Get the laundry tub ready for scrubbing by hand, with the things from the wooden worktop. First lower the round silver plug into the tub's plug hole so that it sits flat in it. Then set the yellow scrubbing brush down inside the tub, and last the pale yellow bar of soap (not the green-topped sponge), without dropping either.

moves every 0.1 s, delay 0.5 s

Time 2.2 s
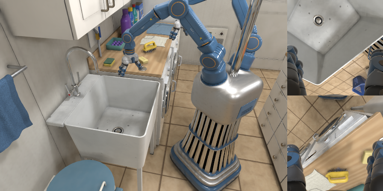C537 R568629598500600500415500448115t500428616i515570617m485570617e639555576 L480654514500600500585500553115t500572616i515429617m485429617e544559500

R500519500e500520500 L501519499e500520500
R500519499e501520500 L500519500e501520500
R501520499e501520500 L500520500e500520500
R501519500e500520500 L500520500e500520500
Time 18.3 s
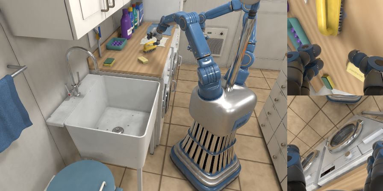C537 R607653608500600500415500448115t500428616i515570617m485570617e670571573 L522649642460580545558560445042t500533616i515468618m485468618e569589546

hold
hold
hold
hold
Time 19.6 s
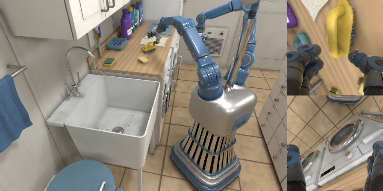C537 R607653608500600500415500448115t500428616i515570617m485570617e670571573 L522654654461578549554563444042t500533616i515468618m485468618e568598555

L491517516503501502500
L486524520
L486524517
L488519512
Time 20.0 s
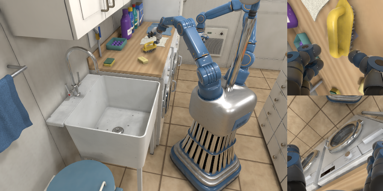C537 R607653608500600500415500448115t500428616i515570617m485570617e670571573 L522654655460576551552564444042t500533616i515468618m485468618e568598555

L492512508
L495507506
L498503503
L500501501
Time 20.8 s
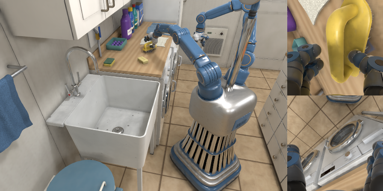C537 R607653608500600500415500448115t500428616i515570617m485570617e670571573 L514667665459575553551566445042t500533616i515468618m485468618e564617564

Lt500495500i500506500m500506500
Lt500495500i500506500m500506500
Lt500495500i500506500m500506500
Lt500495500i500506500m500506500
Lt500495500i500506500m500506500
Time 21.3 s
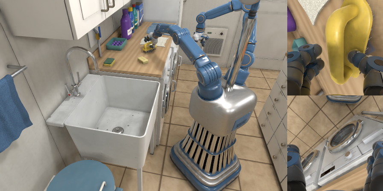C537 R607653608500600500415500448115t500428616i515570617m485570617e670571573 L514668665459574553551567445036t500530616i515472618m485472618e564617565

Lt500495500i500506499m500506499
Lt500499500i500502499m500502499
Lt500492496i500507496m500507496
Lt500486491i500512493m500512493
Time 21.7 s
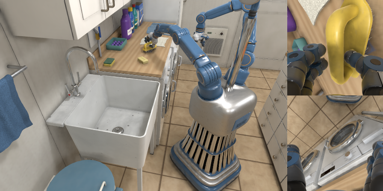C537 R607653608500600500415500448115t500428616i515570617m485570617e670571573 L514667665459574553551567445025t500525616i515478618m485478618e564617564

Lt500481488i500516491m500515491
Lt500484489i500514492
Lt500487491m500511494
Lt500495497i500506497m500506497
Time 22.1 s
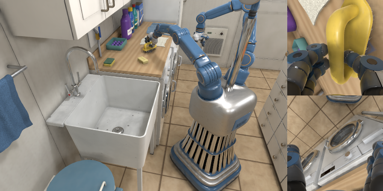C537 R607653608500600500415500448115t500428616i515570617m485570617e670571573 L514667665459574553551567446019t500523617i515481618m485481618e564617564

Lt500501502i500500501m500500501
L500497500t500505505i500497503m500497503
L500493500i500496503m500496503
L501489499i500497502m500497502
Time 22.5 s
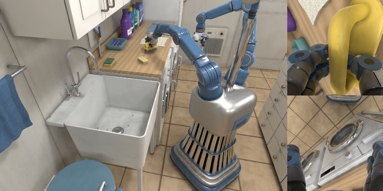C537 R607653608500600500415500448115t500428616i515570617m485570617e670571573 L514668665459574553551567445000t500508608i515493611m485493611e564617564

L500484497t500500501i500499501m500499501
L499480495t500498499i500501500m500501500
L499479495t500496498i500503499m500503499
L500484496t500495497i500504498m500504498
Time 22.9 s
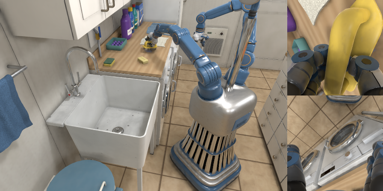C537 R607653608500600500415500448115t500428616i515570617m485570617e670571573 L514667665459574553551567445000t500510610i515493612m485493612e564617564

L500490498t500494496i500505497m500505497
Lt500494496i500506496m500505497
Lt500494495i500506496m500505496
Lm500504497
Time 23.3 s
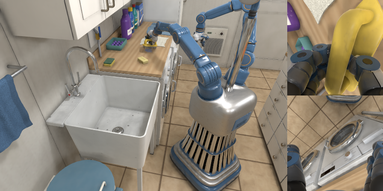C537 R607653608500600500415500448115t500428616i515570617m485570617e670571573 L514661664459574553551567446000t500512612i515491614m485491614e564614563

L499499497500499500500t500494496i500505497m500505497
L495496488500498500500
L491493476501497499500
L487490463502496499500
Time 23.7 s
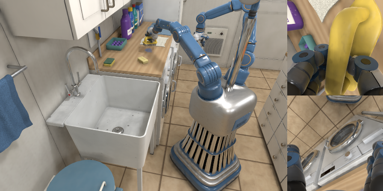C537 R607653608500600500415500448115t500428616i515570617m485570617e670571573 L513657663459574553551567445000t500508610i515495612m485495612e564612562

L484491453501495499500t500494496i500505497
L485492449501496499500m500505497
L486494448501496499500
L486496447501496499500
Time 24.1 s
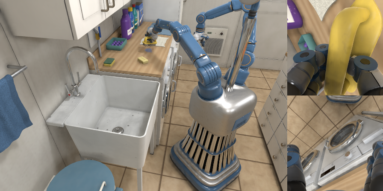C537 R607653609500600500415500448115t500428616i515570617m485570617e670571573 L512656661458574552552567446000t500507609i515496612m485496611e564610561

L486498447501496499500t500494496
L485497448500497499500m501505497
L485497448500497499500i499505497
L485498448500497499500
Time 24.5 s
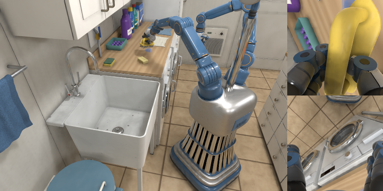C537 R607653608500600500415500448115t500428616i515570617m485570617e670571573 L506653643456574551556567451000t500507609i516496612m484496612e563593547

L487498448501497499500t500494495i499506497m501506497
L487499447501497499500
L485500446500497499500
L485501447500498499500i499506496
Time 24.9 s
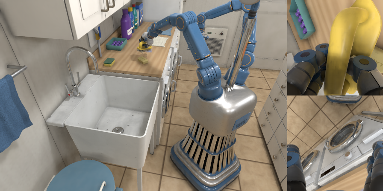C537 R607653608500600500415500448115t500428616i515570617m485570617e670571573 L499651617454573550559567456000t500506610i516496612m484496612e562580527

L485501449501498499500t500493495
L485502449501497500500
L485504449501496500500
L486506449501496499500
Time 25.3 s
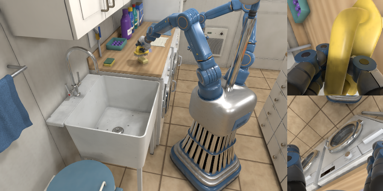C537 R607653608500600500415500448115t500428616i515570617m485570617e670571573 L493651593453573549562567460000t500506610i516497613m484497612e561575511

L486508451501496499500i499506497m501506497
L486509457501497499500
L486509465500497499500
L485510468500497499500i499507496
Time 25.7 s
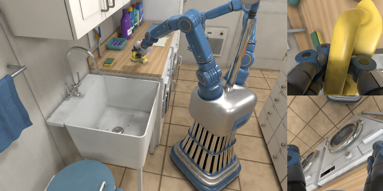C537 R607653608500600500415500448115t500428616i515570617m485570617e670571573 L486652571451573548564568463000t500506610i516497613m484497612e560573496

L485514470501498500500
L485517469501497500500
L484519469501497500500m501506497
L481525469501496499500e480516482
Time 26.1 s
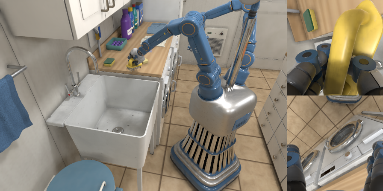C537 R607653608500600500415500448115t500428616i515570617m485570617e670571573 L479656551449572547567567468000t500506610i516498613m484498613e559574487

L477532468502495499500e474524476
L475538474502495500500
L474543479502495500500
L475545487502495500500
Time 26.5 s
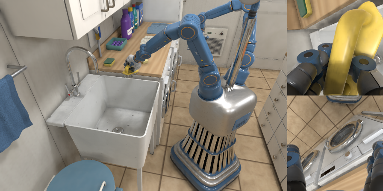C537 R607653608500600500415500448115t500428616i515570617m485570617e670571573 L474662540448572545568567471000t500506610i517499613m483498613e556576483

L476547493502495500500
L477548499501496500500
L478547503501496500500
L479548506501496500500e475554496
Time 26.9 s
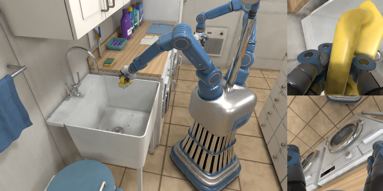C537 R607653608500600500415500448115t500428616i515570617m485570617e670571573 L464675527446572544571567478000t500506610i517499613m483499613e545587473

L478550506501496500500
L478550508501497500500
L478548509501497500500
L479548509501497500500
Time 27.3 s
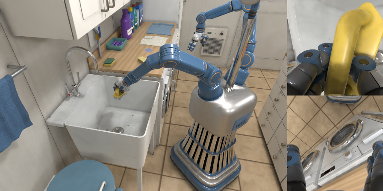C537 R607653608500600500415500448115t500428616i515570617m485570617e670571573 L452699523443571541573567485000t500506610i517499613m483500613e527612464

L480548509502497501500
L481549509502497501500
L483550508501497500500
L490544507500498500500
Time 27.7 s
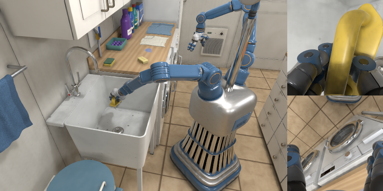C537 R607653608500600500415500448115t500428616i515570617m485570617e670571573 L442721526441570539574567491000t500506610i517499613m483500613e519636467

L496535505
L499524502
L501516502
L501513500
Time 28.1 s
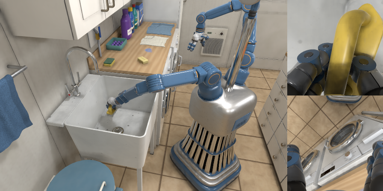C537 R607653608500600500415500448115t500428616i515570617m485570617e670571573 L433742529439569538574567496000t500506610i517499613m483500613e516658477

L501511500i498506497
L501506500
hold
hold
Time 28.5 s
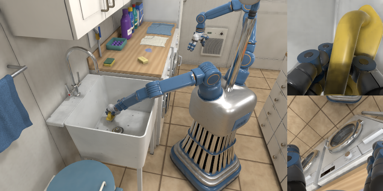C537 R607653608500600500415500448115t500428616i515570617m485570617e670571573 L431757530438569537574567497000t500506610i517499613m483500613e517670482

L500500500t500494496i498504497m502503498
Lt500501500i498496500m502496501
L502499500t500513505i498482505m502485504
L503497499t500511505i498490502m502484505
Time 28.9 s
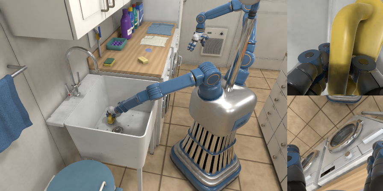C537 R607653608500600500415500448115t500428616i515570617m485570617e670571573 L431761530438569537574567497000t500506610i517499614m483500613e517673483

L504495497t500517505i498484503m502485503
L505494496t500510504i500493502m501492502
L505493496t500511501i500489501m500491500
L505493497t500502500i500495500m500495500
L506491497t500505499i500491500m500491500
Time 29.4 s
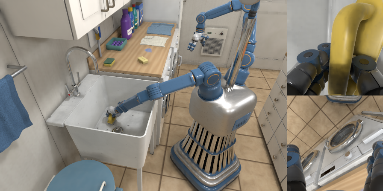C537 R607653608500600500415500448115t500428616i515570617m485570617e670571573 L432760530438569537574567497000t500508611i517496614m483496614e517672483

L509490495t500508499i500488500m500488500
L512488493t500514500i500483500m500484500e506495475
L514485491t500515499m500486500e507493473
L510489494t500513499e504494483
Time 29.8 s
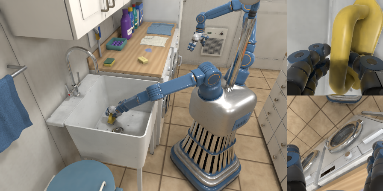C537 R607653608500600500415500448115t500428616i515570617m485570617e670571573 L434758529438569537574567497020t500524616i515482617m485482617e518669477

Lt500509499i500495500e501498495
R500500501
Lt500501500
Lt500499500
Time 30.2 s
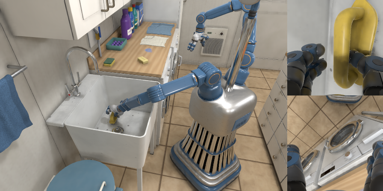C537 R607653608500600500415500448115t500428616i515570617m485570617e670571573 L438753526438569537574567497042t500534616i515470617m485470617e520666467

Lt500501500i500495500m500496500
L500501500t500503500i500493500m500494500
L500502499t500502500i500496500m500496500
L501502500t500506500i500492500m500492500
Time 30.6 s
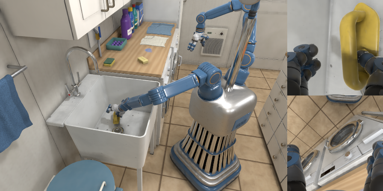C537 R607653609500600500415500448115t500428616i515570617m485570617e670571573 L440751525438569537574567497060t500545615i515463617m485463617e520666466

L503500500t500503500i500497500m500497500
L505499500t500506500i500493500m500493500
L508498499t500501501i500498500m500498500
L511497499t500504500i500493500m500493500
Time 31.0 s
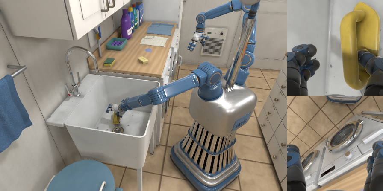C537 R607653609500600500415500448115t500428616i515570617m485570617e670571573 L440752525438569537574567497065t500547615i515459617m485459617e520666466

L514496500t500505500i500491500m500491500
L511497500t500505500
hold
hold
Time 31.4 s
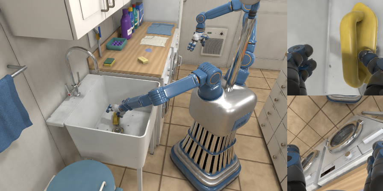C537 R607653609500600500415500448115t500428616i515570617m485570617e670571573 L442752525438569537574567497075t500551615i515454617m485454617e521667464

hold
L502488500
L504474501
L506462502500499499500
